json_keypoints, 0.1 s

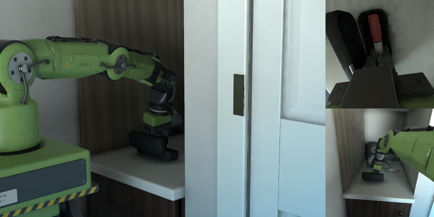R 198 -576 22, 17 -9 -98, -3 -100 9, 16. Camera -963 486 451, 72 -67 -19, -68 -73 -1
{"arm": {"points": [176.8, -564.5, 139.6, 198.1, -558.1, 20.4, 197.2, -593.5, 23.6]}}

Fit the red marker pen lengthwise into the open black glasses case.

{"arm": {"points": [178.0, -564.4, 136.4, 199.4, -550.6, 16.4, 198.1, -600.9, 21.0]}}
